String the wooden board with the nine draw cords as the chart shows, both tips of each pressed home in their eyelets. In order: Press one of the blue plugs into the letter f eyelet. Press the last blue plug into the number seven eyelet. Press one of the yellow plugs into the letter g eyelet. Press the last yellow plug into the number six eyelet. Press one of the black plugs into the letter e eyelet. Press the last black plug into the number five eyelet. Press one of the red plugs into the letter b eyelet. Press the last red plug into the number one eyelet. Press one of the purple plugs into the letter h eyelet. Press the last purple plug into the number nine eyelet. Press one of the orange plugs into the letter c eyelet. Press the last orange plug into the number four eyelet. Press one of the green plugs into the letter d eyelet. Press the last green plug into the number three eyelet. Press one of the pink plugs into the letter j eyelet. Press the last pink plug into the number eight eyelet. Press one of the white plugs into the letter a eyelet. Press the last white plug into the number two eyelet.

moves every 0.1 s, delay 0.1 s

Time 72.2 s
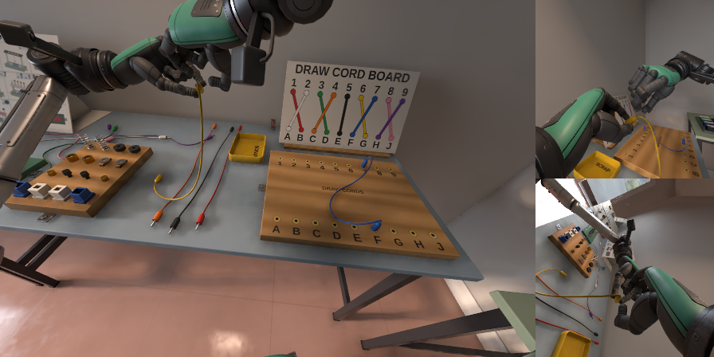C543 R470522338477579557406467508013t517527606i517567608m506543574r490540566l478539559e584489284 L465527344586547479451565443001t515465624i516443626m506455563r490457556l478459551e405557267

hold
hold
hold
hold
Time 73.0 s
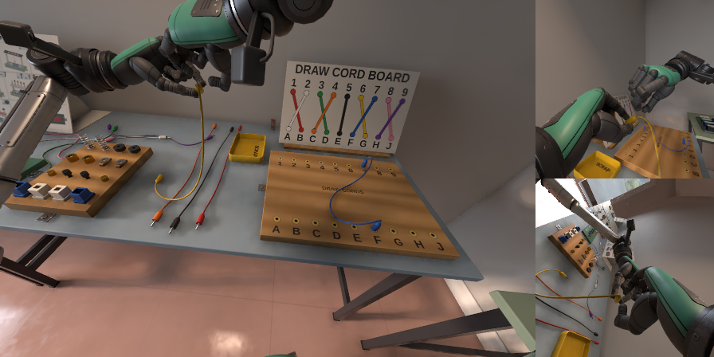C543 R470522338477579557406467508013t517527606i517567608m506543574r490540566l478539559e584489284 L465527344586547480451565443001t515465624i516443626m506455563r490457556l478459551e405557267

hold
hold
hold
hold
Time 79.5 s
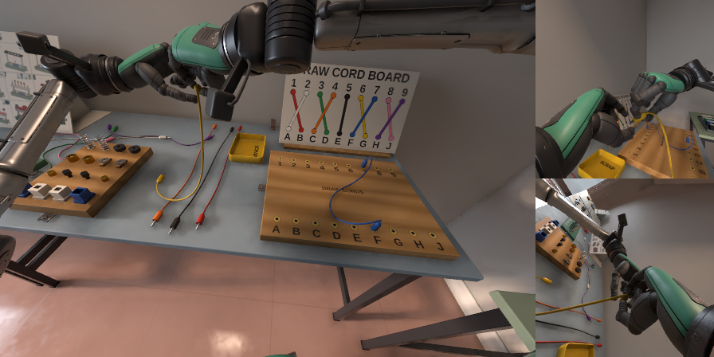C543 R466528343473575560414453520002t518533606i518556609m506545563r490542556l478542551e583497290 L463530349586547479451565443012t515472624i515434625m507457574r490460565l478461559e408556269

L489502512
L491499506
L496498502
hold
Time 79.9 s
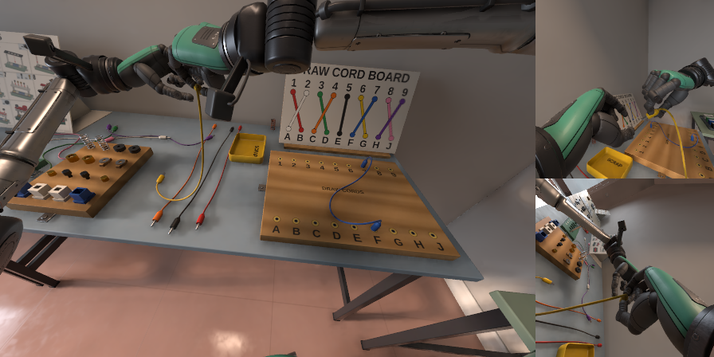C543 R466528343473575560414453520002t518533606i518556609m506545563r490542556l478542551e583497290 L459531354586547479451565443012t515472624i515434625m507457574r490460566l478460559e411551273

hold
L495497501
R501500500 L488494502
R505500500497500499500 L482494502500498503500
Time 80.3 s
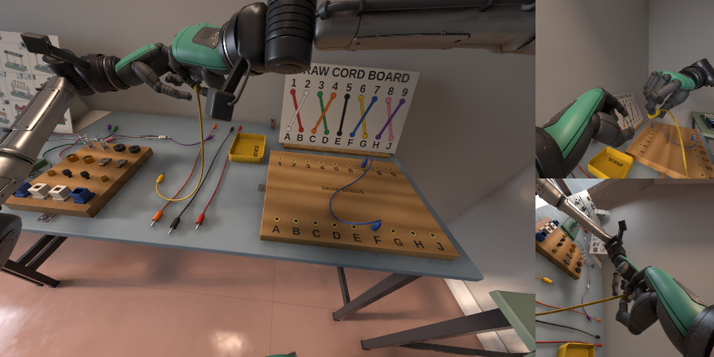C543 R466528343472575560414453520002t518533606i518556609m506545563r490542556l478542551e583497290 L458531354586547480451565443012t515472624i515434625m507457574r490460566l478460559e411550273

R510500500494499498500 L479498501500496508500
R519500500489499498500 L479507497499494514500
R528501500483499497500e515497489 L480516494499491519500
R534501501479498496500e517508494 L483523493499489523500
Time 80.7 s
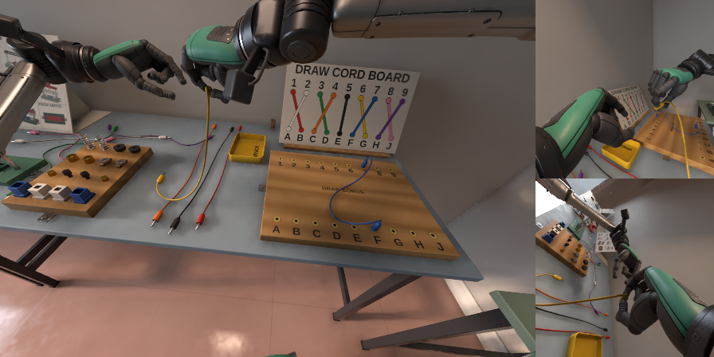C543 R472529343474583549413458525002t518533606i518556609m506545563r490542556l478542551e585495287 L449533354579559485446557438012t515472624i515434625m507457574r490460566l478460559e407546272

R537502501476497495500 L486528492499489525500e471501477
R538503500475496495500 L487530491499488526500
R538503500475496495500 L487530491499488527500
R539503500475497494500 L488530491499488526500
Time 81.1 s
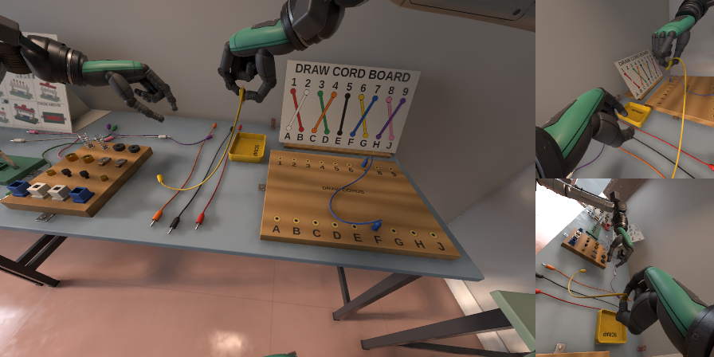C544 R488530342479596517409474533002t518533606i518556609m506545563r490542556l478542551e593500285 L441546351553585495440533427012t515472624i515434625m507457574r490460566l478460559e395547262

R538504500475497494500 L488530491499488526500
R535504500477497495500 L488531491499489525500
R531504500480497495500 L489530493499489524500
R523503500485498496500t499505497i503488493r500501499l500500499 L491528494499491519500
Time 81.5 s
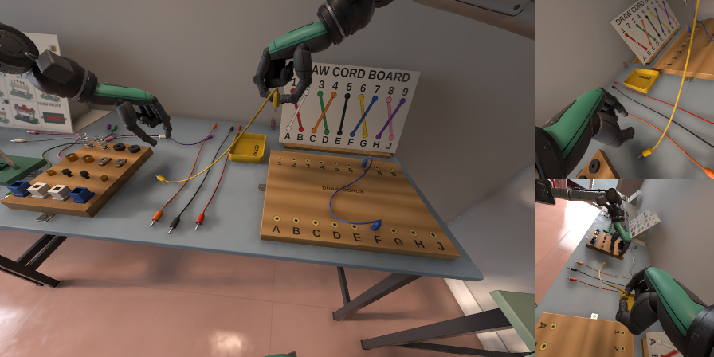C544 R504531341486598483406492534002t518534606i518556609m506545563r490542556l478542551e594505287 L434560347518598500445510417012t515472624i515434625m507457574r490460566l478460559e388545255

R515502500490499497500 L494524496500494513500
R507501500 L497519498500497507500
R502500500498500499500 L499512499
L500505499500500501500
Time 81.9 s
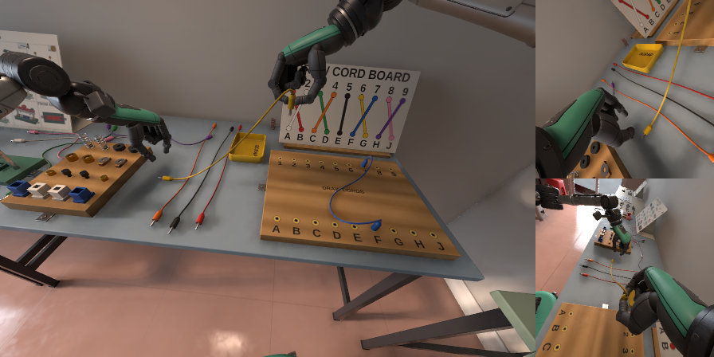C544 R510532341489595471406499533002t518533606i518556609m506545563r490543555l478542551e593506288 L432570346501600500451500413012t515472624i515434625m507457574r490460566l478460559e386546252

hold
hold
hold
hold
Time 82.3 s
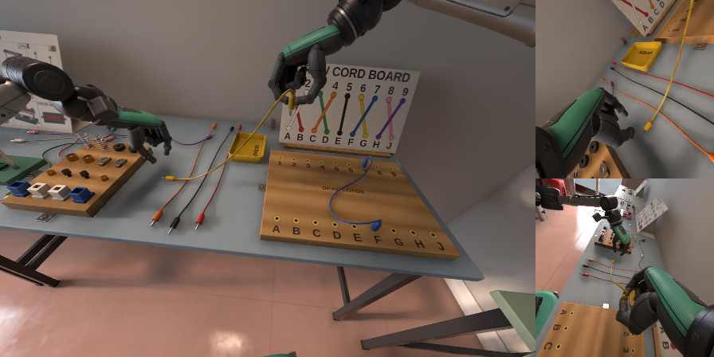C544 R510532341490595471406500533002t518533606i518556609m506545563r490543555l478542551e593505288 L432571346500600500451500413012t515472624i515434625m507457574r490460566l478460559e386546252

hold
hold
hold
hold
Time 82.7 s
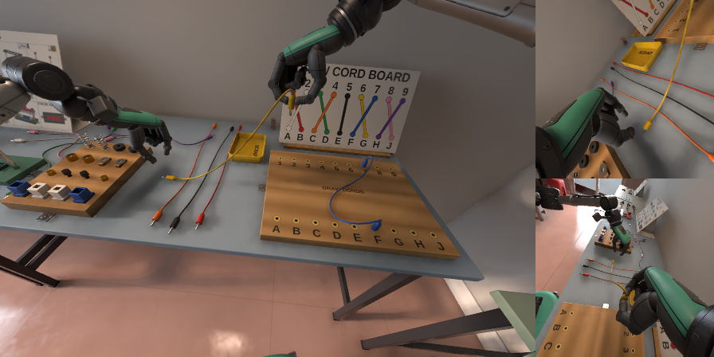C544 R510532341490595471406500533002t518533606i518556609m506545563r490543555l478542551e593505288 L432571346500600500451500413012t515472624i515434625m507457574r490460566l478460559e386546252

hold
hold
hold
hold
